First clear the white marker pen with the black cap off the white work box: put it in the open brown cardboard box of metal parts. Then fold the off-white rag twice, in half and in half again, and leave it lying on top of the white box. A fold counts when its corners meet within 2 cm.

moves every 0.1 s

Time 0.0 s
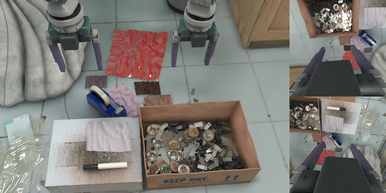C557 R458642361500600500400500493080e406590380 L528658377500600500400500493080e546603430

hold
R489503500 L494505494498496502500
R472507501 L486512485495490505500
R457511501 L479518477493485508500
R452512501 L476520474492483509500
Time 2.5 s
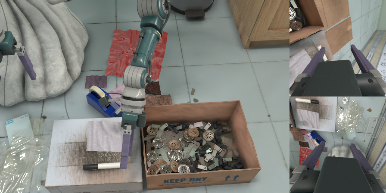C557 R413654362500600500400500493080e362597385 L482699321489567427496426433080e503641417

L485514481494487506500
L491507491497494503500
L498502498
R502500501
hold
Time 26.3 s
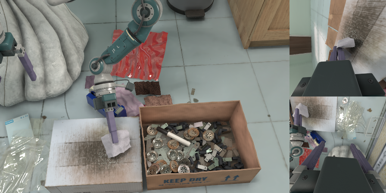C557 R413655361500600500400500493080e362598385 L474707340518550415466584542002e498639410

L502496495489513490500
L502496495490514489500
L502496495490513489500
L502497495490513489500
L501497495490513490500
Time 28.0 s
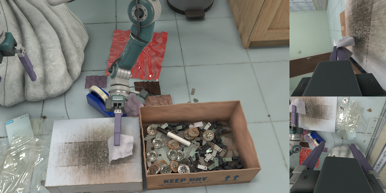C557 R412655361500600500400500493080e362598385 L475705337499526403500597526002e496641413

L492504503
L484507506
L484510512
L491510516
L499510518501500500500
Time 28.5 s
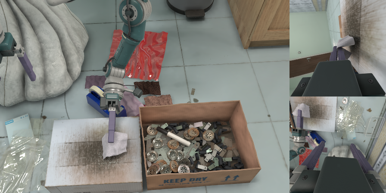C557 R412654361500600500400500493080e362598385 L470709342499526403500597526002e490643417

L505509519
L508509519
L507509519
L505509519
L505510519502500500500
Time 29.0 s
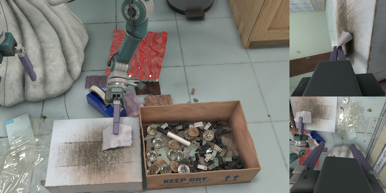C557 R412655361500600500400500493080e362598385 L473713351499526404500596526002e491646421

L506511519506500499500
L507510517510500499500e525494494
L506509514514500500500e530490489
L504508512515500500500e529489488
L501505507511500500500e520493492
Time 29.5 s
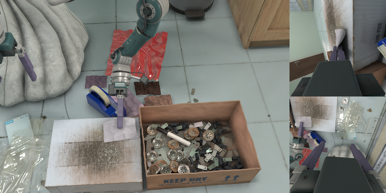C557 R413655361500600500400500493080e362598385 L476718359499544410500590544002e502643419

L500502503e508496497
hold
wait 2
L500500500
L500500500500500500514
L500499499
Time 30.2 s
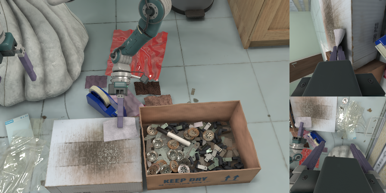C557 R413655361500600500400500493080e362598385 L476718359499546411500589546002e504642419

L500497498500500500526
L500495497
L500494497501500500529
L500494498502500500500
L500495500503500500500
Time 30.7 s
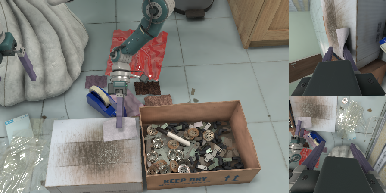C557 R412655361500600500400500493080e362598385 L476715358499548412500588548033e506641417

L500496503505500500500
L500498512507500500500
L501499523507500500500
L501499527507502498500
L501497524508507496500
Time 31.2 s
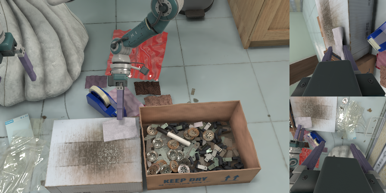C557 R412655361500600500400500493080e362598385 L476714366499558418502582558033e512638418

L500494515509511494503
L500492505508514493500
L499491499508516492504e516479484
L499491496508517492500
L499491496509517491500
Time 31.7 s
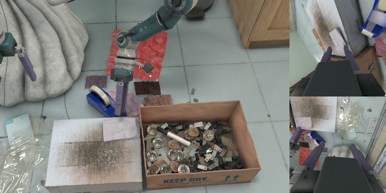C557 R412655361500600500400500493080e362598385 L475710368487569429528571565037e521630412

L500492497509517491500
L500493497509517491500
L500495497508516492500e507482491
L500496496508516492504e505484492
L499497496508516492500e503485491
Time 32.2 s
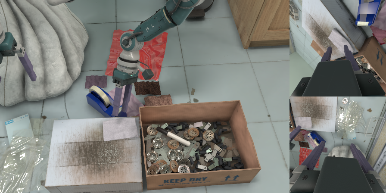C557 R413654361500600500400500493080e362598385 L476707367481581445555556562037e525620407

L499498495508517491505e500485489
L499499496509517491500e497486488
L500500495509517491500e494486487
L499501495509517491500e491487486
L499502495508517491500e487488485
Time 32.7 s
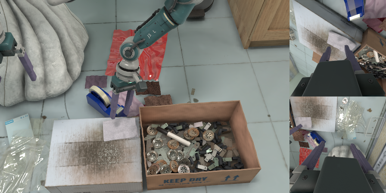C557 R413654361500600500400500493080e362598385 L475707364480591463578537550042e523613401

L499502495508517491500e485488484
L500503495509517491504e482489484
L501503495509517491500e481491485
L501503495509517491505e481495488
L500503494508517491500e482501492
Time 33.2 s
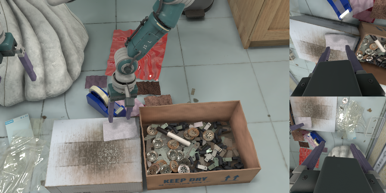C557 R412655361500600500400500493080e362598385 L475709361487597481594519529047e515609393

L500503495508517492500e484507495
L500503496509517492500e483510497
L500503496509517491503e480510497
L500502495509517491500
L500502496507514493500
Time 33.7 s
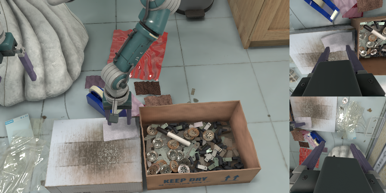C557 R413655361500600500400500493080e362598385 L476710359498600498600502503050e506613391

hold
hold
hold
L501509499500496500500
L501518499500492500500
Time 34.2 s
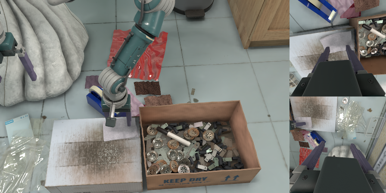C557 R413655361500600500400500493080e362598385 L476712359499600500600501502050e502614391

L499525500500489500500
L499524501499489500500
L500519501
L501512500499497500500
hold
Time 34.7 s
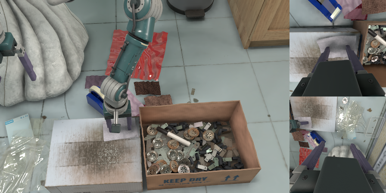C557 R412655361500600500400500493080e362598385 L476721359499600500599501515050e496623395

hold
L501501500500500500490
L500501500500500500490
L500501500500500500490
hold
hold
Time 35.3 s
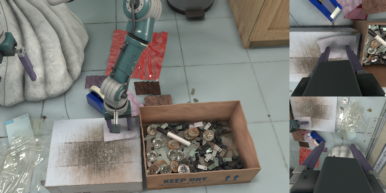C557 R413655361500600500400500493080e362598385 L476721359500600500599500515044e495623395

L500501500500500500490
L499501501500500500490
L499501501500500500490
L499501501500501500490
L500501501500501500490
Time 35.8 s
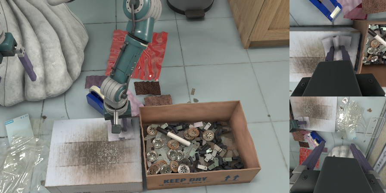C557 R413655361500600500400500493080e362598385 L476721358500600500599500515021e495623395

L500501501500500500490
L500501501500500500493
L500501501500500500494
L500501501501500500495
hold
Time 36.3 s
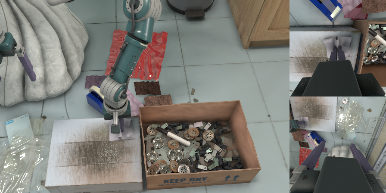C557 R412654361500600500400500493080e362598385 L475721358500600500599500515003e495623395

hold
hold
L501495500496506496500
L502490499492511492490
L502487497490514490500
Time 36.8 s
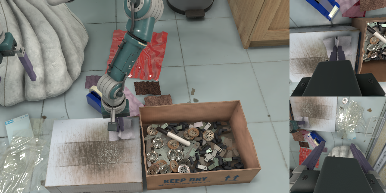C557 R412655361500600500400500493080e362598385 L476719358505600495600496508003e496621393

L501488496491514489500e504490495
L500490495491514489500e501496498
L500492495490514489500e501500500
L502494494490515489500e499502501
L503495495491515489500e500505503
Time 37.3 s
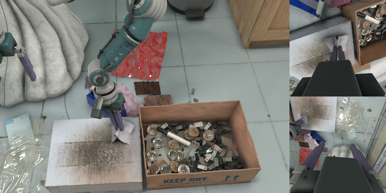C557 R412654361500600500400500493080e362598385 L476715356519595476596477486003e498618392

L502496494491514489500e499507504
L502497494490514489500e499509505
L501497494490514490500e499509505
L501496494490515490500e498508505
L501496494490515489500e498509505
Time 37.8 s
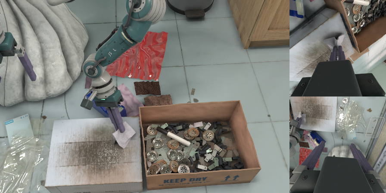C557 R412654361500600500400500493080e362598385 L477713353527586456585457469003e497622394

L501497494490514489500e498511507
L501498494490514489500e499512508
L501497494491514489500e500512509
L501497494491515489500e501512510
L501497494490515489500e502512511
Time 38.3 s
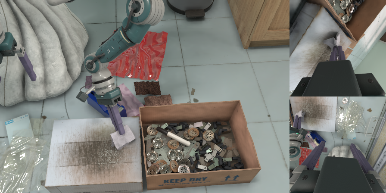C557 R412654361500600500400500493080e362598385 L478711350529572436566437459003e497627398

L500497494490514490500e502512511
L500497494490514490500e502512511
L500497495490514489500e502512511
L500497495490515489500e502512512
L499497495490515489500e502511512
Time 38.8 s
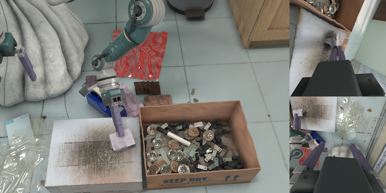C557 R412655361500600500400500493080e362598385 L478710347522555420543420457003e498633403

L500497495490514489500e502510512
L499497495490514490500e502510512
L499497495491515490500e502509512
L498497495491515489500e501508512
L499497496490514489500e500509512
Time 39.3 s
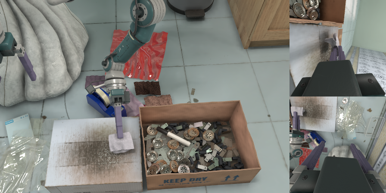C557 R412654361500600500400500493080e362598385 L477708344509538408517408464003e498638409

L498497496490514490500e499510512
L498497497491514490500e498508512
L499498498494509493500
hold
hold
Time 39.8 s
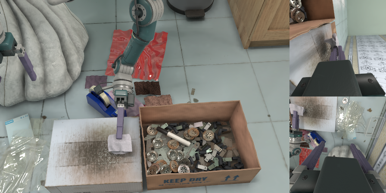C557 R413655361500600500400500493080e362598385 L477707343497526404499403474003e497641414

hold
hold
L495505505
L491511510
L493514517
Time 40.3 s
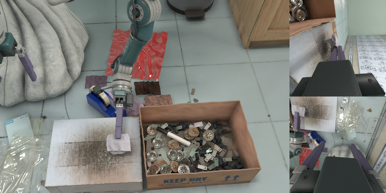C557 R413655361500600500400500493080e362598385 L475709345497526403499403474003e494642416

L499512520501500500500
L504510522
L507510521502500500500
L507510520505500499500
L505511519509500499500e524497499
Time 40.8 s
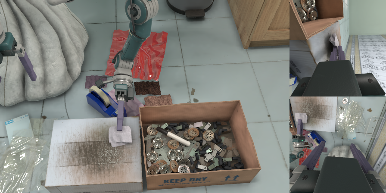C557 R413655361500600500400500493080e362598385 L476714355497529404499404471003e495645420

L504510516514500499500
L503509513516500500500
L501505508512501500500
hold
hold
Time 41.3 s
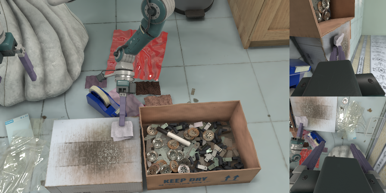C557 R413654361500600500400500493080e362598385 L477718360497547412499412453003e506641417

hold
hold
hold
L501499499500500500513
L501498498500500500526
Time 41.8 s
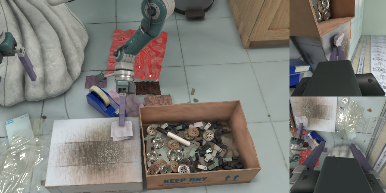C557 R413655361500600500400500493080e362598385 L477718360497547412499412453003e506641417

L500497497
L499495497500500500531
L500494498501500500500
L500494499502500500500
L501495502505500499500
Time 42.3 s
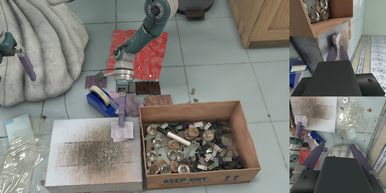C557 R412655361500600500400500493080e362598385 L477715359497549413499413451020e508639416

L501497506506500499500
L501498513507500500500
L500498519507500500519
L500489521506500500500
L501479519504500500537
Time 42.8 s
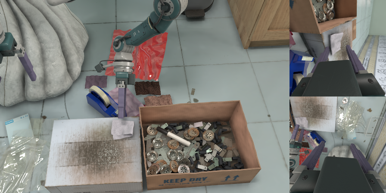C557 R412655361500600500400500493080e362598385 L477712367497558419498419442056e515636415

L501469513
L501465508
L500475504
L500489501
hold
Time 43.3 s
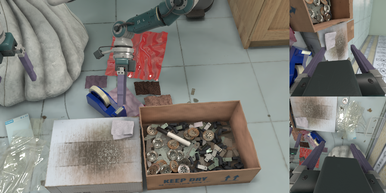C557 R413655361500600500400500493080e362598385 L477701370497559419498419441080e522631415

hold
hold
hold
L500500500501487517500
L500500500502474535500
L500500500502467546500
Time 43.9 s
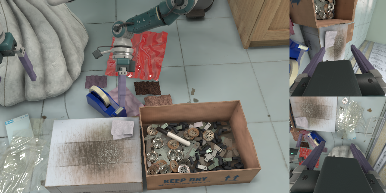C557 R412654361500600500400500493080e362598385 L477701370498559419525422442080e523632417

L500500500502466547500
L500500500501466547500e503505514
L500500500501466547500
L500500500501466547500
L500500500502466547500
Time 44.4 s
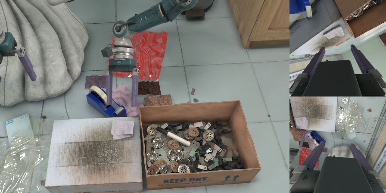C557 R412654361500600500400500493080e362598385 L477701370497559419594475478080e525635425

L500500500502466547500
L500500500502466547500
L500500500502466546500
L501500500502466547500
L500500500501465547500
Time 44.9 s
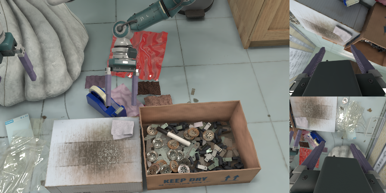C557 R412655361500600500400500493080e362598385 L477701370497559419580549533080e525637433

L500500500501465547500e498505513
L499500501502466547500
L500500499503468544500
L500505496508478528500
L498509492515490511500
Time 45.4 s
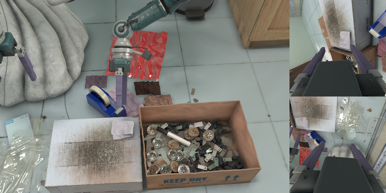C557 R412655362500600500400500493080e362598385 L477702370498561421505579561080e523639438

L496511490519499501500
L496511489520502499500
L497512490520502498500
L497511492520501498500
L496511493520501498500
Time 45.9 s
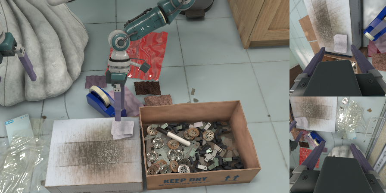C557 R413655361500600500400500493080e362598385 L476707365498583445505555583080e521638426

L496510492520501499500
L497510492520502499500
L497509492520501499500
L497509492520501499500
L496509492520501499500
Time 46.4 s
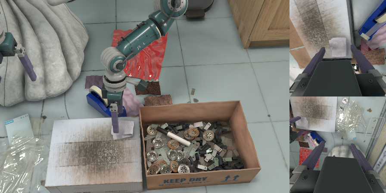C557 R413655361500600500400500493080e362598385 L474712361499597475507525597080e513635412

L496509492520501499500
L496508493519501499500
L498504496512501499500
hold
L502501501501500500500
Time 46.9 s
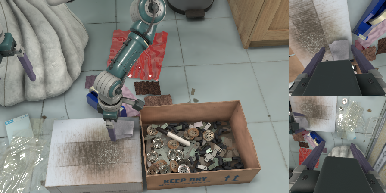C557 R412654361500600500400500493080e362598385 L472715358500600499509501600080e498631402

hold
hold
hold
hold
L500509500
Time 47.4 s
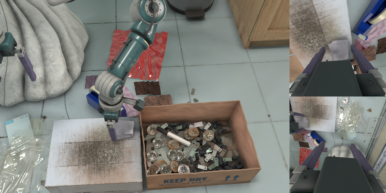C557 R412654361500600500400500493080e362598385 L473715358500600500509500600080e498631402

L500518501
L500518502
L499511501
hold
hold
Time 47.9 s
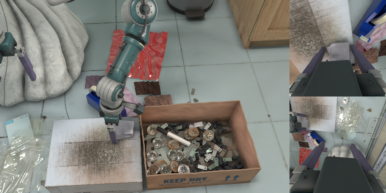C557 R412655361500600500400500493080e362598385 L473721358500600500509500600080e493632401

hold
L501501500500500499488
hold
hold
hold
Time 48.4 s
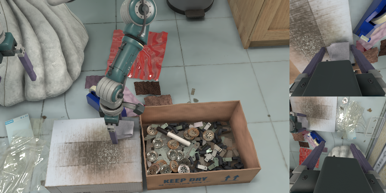C557 R412655361500600500400500493080e362598385 L473721358500600500509500600075e492632401

hold
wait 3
L500500500500500500490
L500500500500500500490
L500500500500500500490
hold
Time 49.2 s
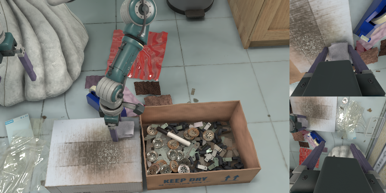C557 R412655361500600500400500493080e362598385 L473721358500600500509500600058e492632401

L500500500500500500496
hold
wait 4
L500500500500500500508
L500499500
hold
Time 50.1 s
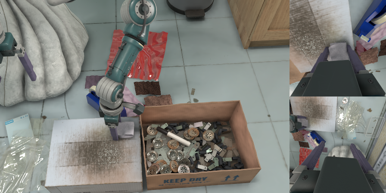C557 R412655361500600500400500493080e362598385 L473721358500600500509500600056e492632401

hold
hold
hold
L500500500500500500510
hold
